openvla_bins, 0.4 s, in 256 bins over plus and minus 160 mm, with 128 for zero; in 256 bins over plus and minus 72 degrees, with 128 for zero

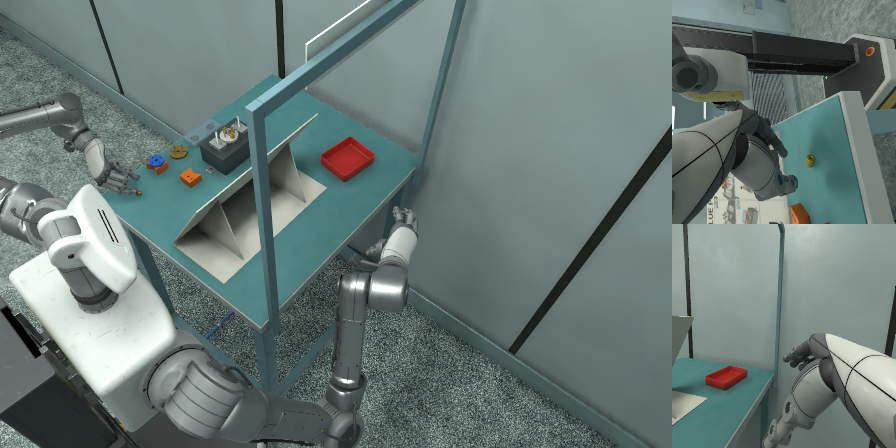R 114 18 1311, -24 -14 96, 64 -77 5, 104, tips 9 -10 133, 25 112 135, 7 113 135, -11 113 131. L -560 -112 1511, 73 32 60, -13 -80 59, 17, tips 15 -27 134, 16 -74 136, 7 -46 80, -11 -44 71. Base. Camera 1220, 5 -60 -80

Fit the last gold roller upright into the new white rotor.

128 128 128 128 128 128 255 128 128 128 128 128 128 128 128 128 128 128 128 127 134 136 128 128 129 42 128 128 128 128 128 128 128 128 128 128 128 128 128 128 128
